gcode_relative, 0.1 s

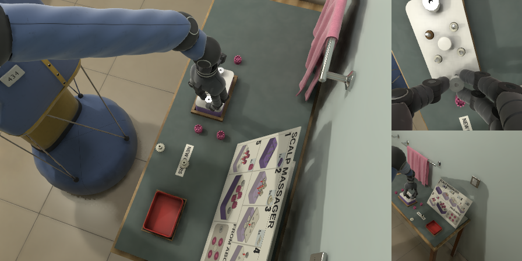R 682 203 105, 0 1 -100, 98 -18 0, 11, tips 0 -22 176, 15 13 178, -15 11 178. Camera 942 -239 1114, -23 30 -93, 87 48 -5

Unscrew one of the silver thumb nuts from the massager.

G91 G1 X0.0 Y-0.2 Z2.1 A0.0 B0.0 C0.0 S0.0
